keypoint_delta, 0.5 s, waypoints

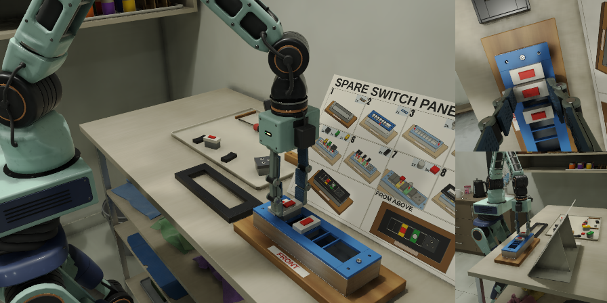R 94 444 692, 1 100 0, 83 -1 56, 49. Base. Camera 545, -2 44 90, 100 6 0

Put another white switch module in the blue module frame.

R500512501508501505494500495 B500500500
